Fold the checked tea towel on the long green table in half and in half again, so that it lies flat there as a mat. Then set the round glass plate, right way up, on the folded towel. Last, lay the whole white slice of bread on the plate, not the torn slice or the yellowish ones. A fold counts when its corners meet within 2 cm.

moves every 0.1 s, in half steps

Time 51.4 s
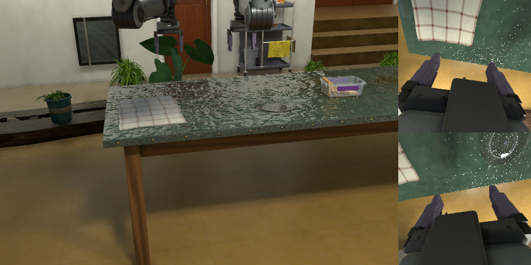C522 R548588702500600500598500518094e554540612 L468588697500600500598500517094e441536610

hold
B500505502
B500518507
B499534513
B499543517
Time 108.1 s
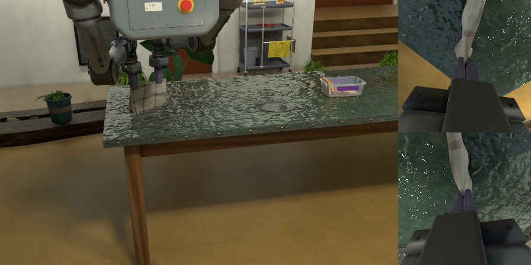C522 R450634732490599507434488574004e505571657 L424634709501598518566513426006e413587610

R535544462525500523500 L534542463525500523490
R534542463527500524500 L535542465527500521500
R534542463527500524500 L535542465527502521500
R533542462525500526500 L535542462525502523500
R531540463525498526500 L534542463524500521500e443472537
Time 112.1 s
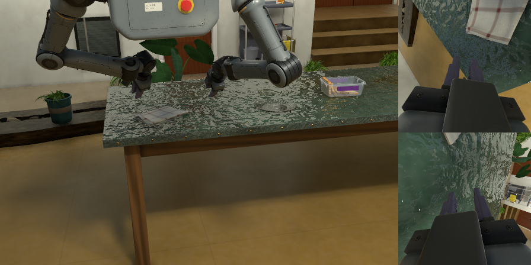C522 R515635698480569570476428565036e573581584 L429629676469579554553561441022e366569616

R610506483516534501500e506476438 L443490488
R610506483514534500500 L445490490
R609506482513536501500 L445490490
R608506481514536503500 L445490490
R609506479516536501500 L445490490
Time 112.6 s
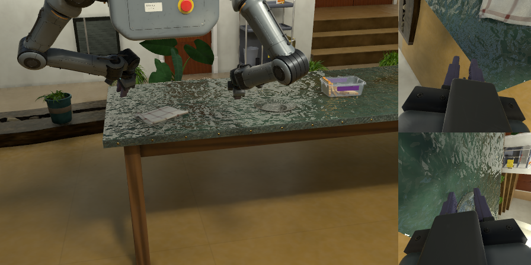C522 R545636693504559581498419559036e574575569 L413626673469579554553561441022e355566604

R609506479514534500500 L445490490
R609508479513534501500 L443490488
R605512483513536501500 L445490490
R593520486514534500500 L445490490
R566548499508522500500 L445490490
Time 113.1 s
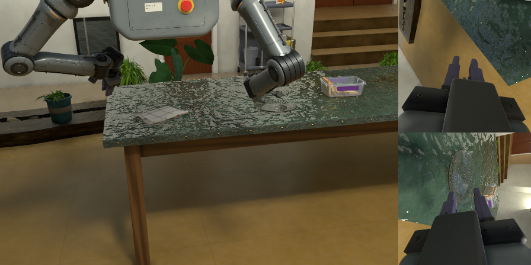C522 R574639688530548582516412545036e568575563 L398623670469579553553561440022e349567585

R541574513 L445490490
R520572520 L453490493
R508554514 L465494496
R501532507 L479496499
hold
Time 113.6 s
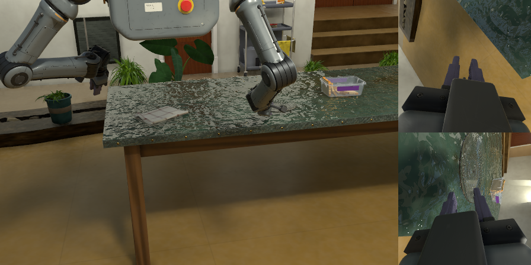C522 R580655691533547582518412544036e565581571 L388621668469579553553561440022e353571566

R499500501500500500500
R500500500
R501502501
R504508513
R508516525
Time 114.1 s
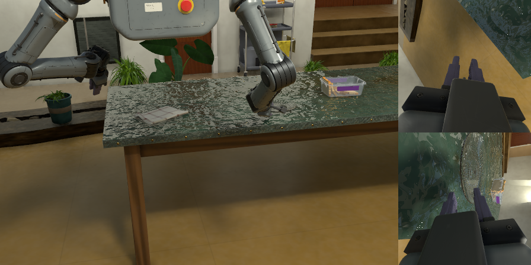C522 R581656692533547582518412544036e565582573 L387621668469579554553561441022e353571567

R510516530500502500500
R510512527
R510508524
R510504521
R508500523
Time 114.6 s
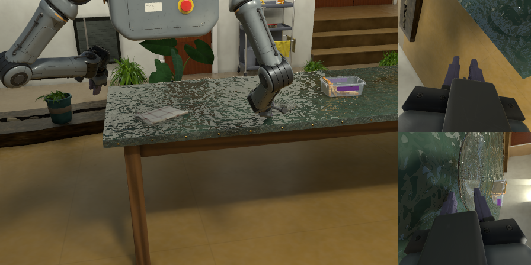C522 R583659700534547582518412543036e565585580 L387621668469579554553561441022e353571567

R507500521
R508500520
R508500520
R506500514
hold
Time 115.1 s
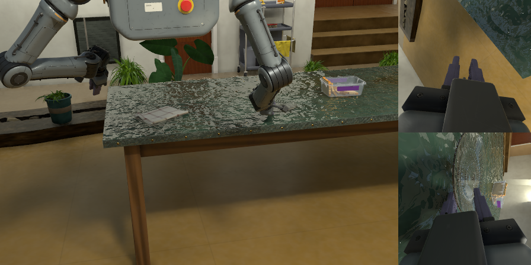C522 R585659704534547581518412544036e565586584 L387621668469579554553561441022e353571567

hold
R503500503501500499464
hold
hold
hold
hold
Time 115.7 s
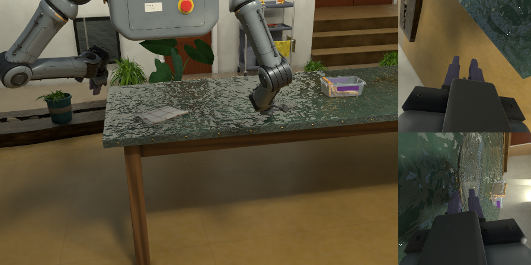C522 R586659705534547582518412543011e565586585 L387621668469579554553561441022e353571567

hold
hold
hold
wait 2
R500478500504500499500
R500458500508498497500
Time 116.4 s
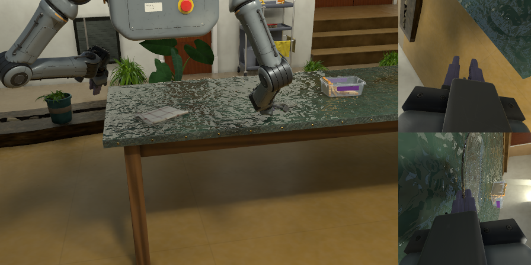C522 R585658705534547582518412543005e565585584 L387621668469579554553561441022e353571567

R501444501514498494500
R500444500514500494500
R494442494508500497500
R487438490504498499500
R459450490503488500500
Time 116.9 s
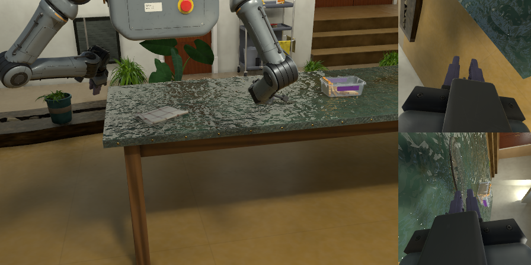C522 R584642704534538586514408536012e568582577 L387621668469579554553561441022e353571567

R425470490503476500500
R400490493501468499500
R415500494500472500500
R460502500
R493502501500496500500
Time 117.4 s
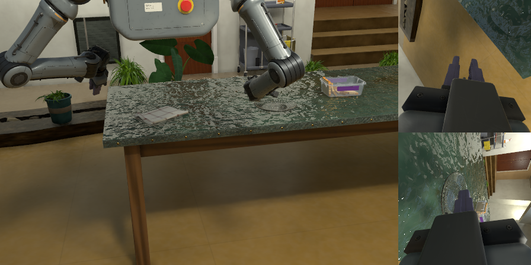C522 R565638702516538591507407537000e571578573 L387621668469579554553561441022e353571567

R500500500
hold
R501502499500500500536
R514516492497506500500
R531534483494514503500
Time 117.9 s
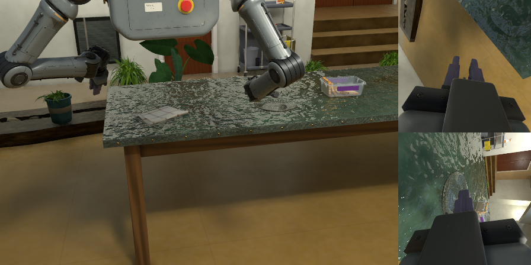C522 R566639701517538591507408538000e571579573 L388621668469579554553561441022e353571567

R547554473492520503500
R557568466489524503500
R554564475489522503500
R545552492493518501500
R532538513496510501500
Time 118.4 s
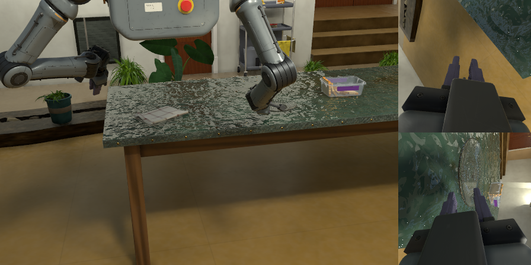C522 R580655695532546583517411543036e565582575 L388621668469579554553561441022e353571567

R518524527
R513512530
R511506525
R511504523
R510502524
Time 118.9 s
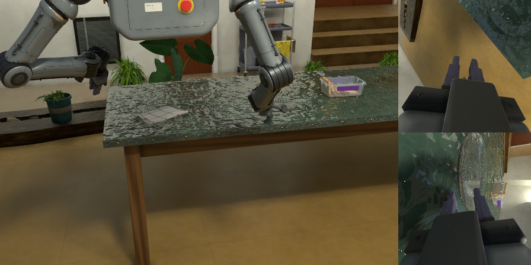C522 R584659702533547582518412543036e565585582 L387621668469579554553561441022e353571567

R510500524
R510500524
R507500516
R503500508
hold
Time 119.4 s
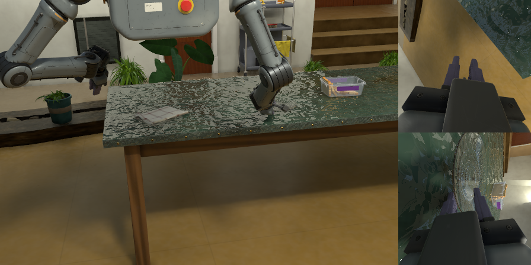C522 R586659706533547582518412544036e566586586 L387621668469579554553561441022e353571567

R501500504501500499464
hold
hold
hold
R500498503
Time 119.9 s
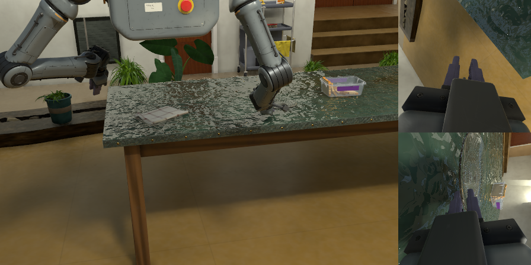C522 R586659707534547582518412543006e566586586 L387621668469579554553561441022e353571567

hold
hold
hold
R500478500504500499500
R501458501508500497500
R503444503514500494500
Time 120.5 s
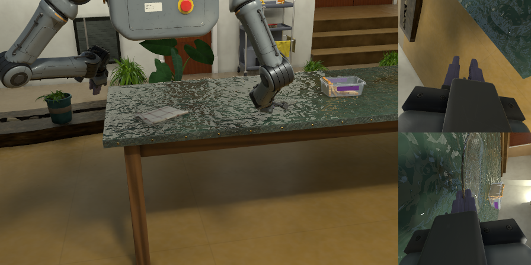C522 R586655707534545583517411542005e567585585 L387621668469579554553561441022e353571567

R503442500516500493500
R499436496511500497500
R490434490507498499500
R459448490504488499500
R424468491504476499500
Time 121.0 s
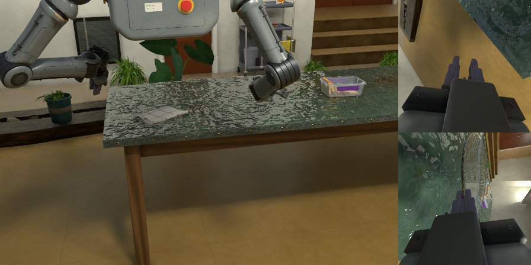C522 R582640705532539586514408537005e570581577 L388621668469579554553561441022e353571567

R397486493504468499500
R388498493503464500500
R387504494503462500500
R387504494503462500500
R385502493503464500500
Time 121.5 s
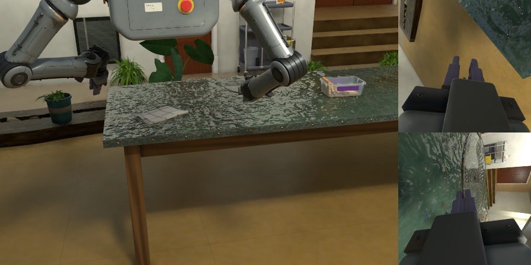C522 R552639703500539592501408539005e574578575 L388621668469579554553561441022e353571567

R385502493503464500500
R385504493503462500500
R387504491503462500500
R385504490504464501500
R385504487504464501500
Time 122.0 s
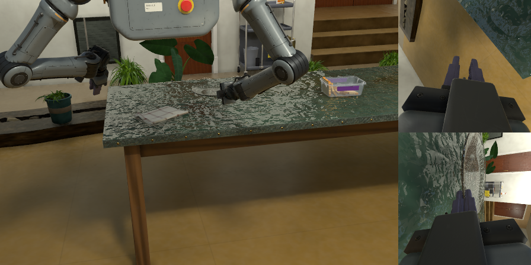C522 R520641700468538587487408536005e576579582 L388621668469579554553561441022e353571567

R385502487501464501500
R387502488501464501500
R388504490503462503500
R388504487503462503500e479520547
R391502487501464501500
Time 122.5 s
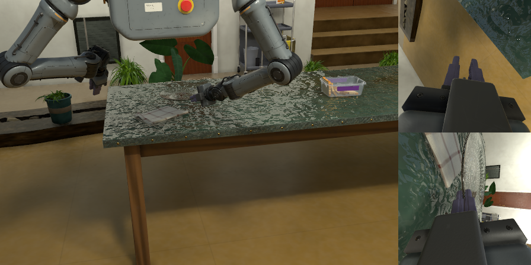C522 R489642696439538570475408529005e574583594 L387621668469579554553561441022e353571567

R395502485503466503500
R417502490503472503500
R439500493501482501500
R467498496501490501500
hold
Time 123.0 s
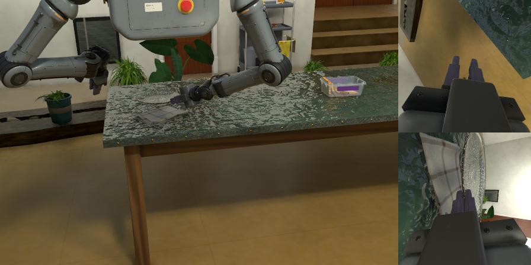C522 R468643694425539554469408523005e568587605 L387621668469579554553561441022e353571567

hold
hold
R501498501503500503500
hold
R500508500
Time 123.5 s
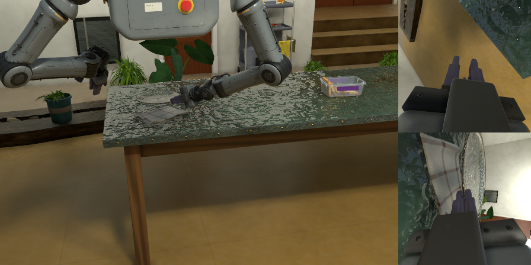C522 R469643694425538554469408522005e568586605 L387621668469579554553561441022e353571567

R499526501500502500500
R496540501
R496544501499500499500
R499540501
R501532501501500499500
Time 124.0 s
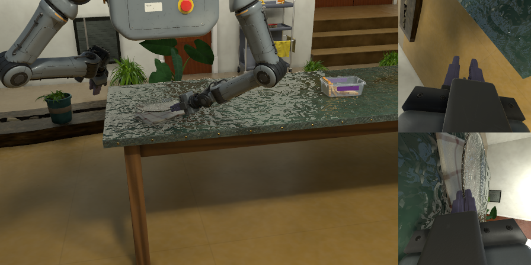C522 R468654694426541554467409524005e564588607 L387621668469579554553561441022e353571567

R500524500500500500500
R499522501
R499518501500500500517
hold
hold
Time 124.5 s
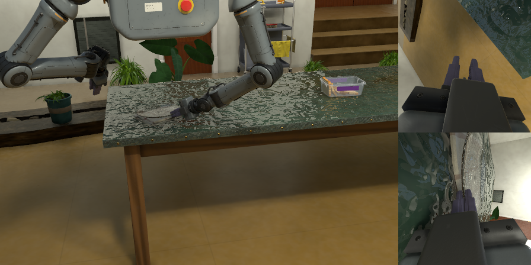C522 R468659694427543553466410525005e562589608 L387621668469579554553561441022e353571567

R501498501
hold
hold
hold
hold
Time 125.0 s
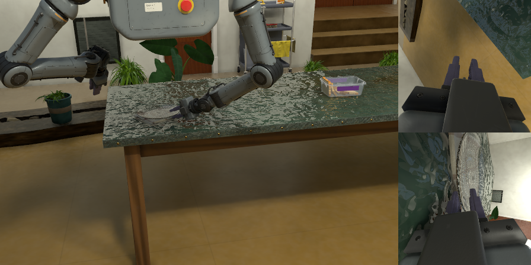C522 R468659694427542554466409525022e562589608 L387621668469579554553561441022e353571567

hold
R516498487
R534496475
R544492468499500499500
R543486469
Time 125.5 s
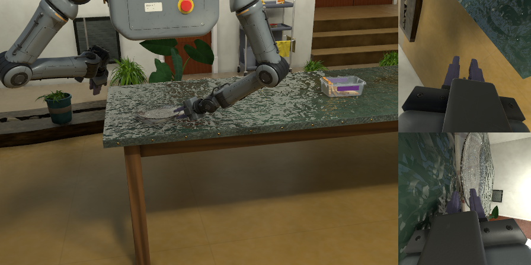C522 R474658689427542553466409525022e567587604 L388621668469579554553561441022e353571567

R533464476499500499500
R523442483
R517424489
R513416493e541474482
R506428494
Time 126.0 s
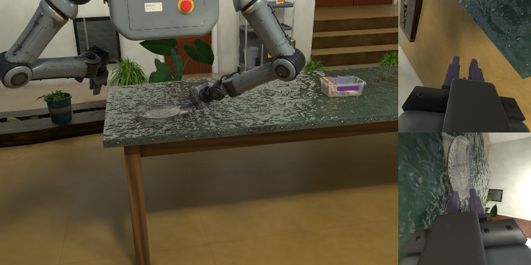C522 R481641685427543553465410526022e580580598 L388621668469579554553561441022e353571567

R503448497
R501472499
hold
hold
hold
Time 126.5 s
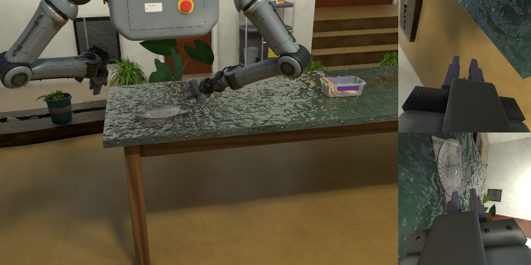C522 R481634684427543553465410526022e583578598 L387621668469579554553561441022e353571567

R521496501499506504540
R545492506496514510540
R569492507491522514540
R582490509489528517540
R588488509489530517540
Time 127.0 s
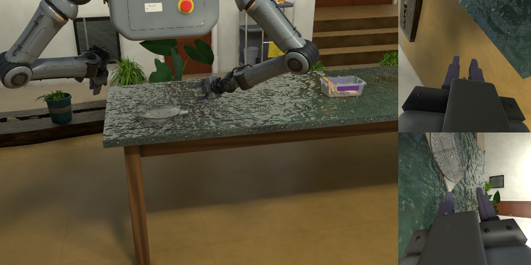C522 R497632686433539563481409537053e587573591 L388621668469579554553561441022e353571567

R588488509490530518540
R589488510490530518534
R589490510489530517500
R589490510489530517500
R589490507490530518500e502478459
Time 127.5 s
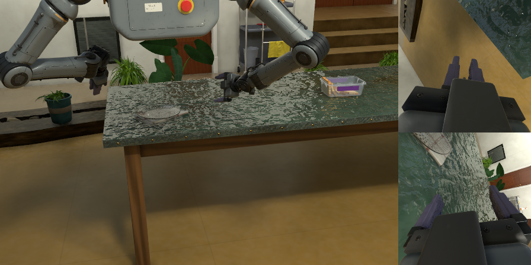C522 R522629689447537576509413548094e592565580 L388621668469579554553561441022e353571566

R589490507490530518500e499480459
R590490509489530517500e500482466
R590490509490528518500
R590490509490530518500
R590492506489530517500
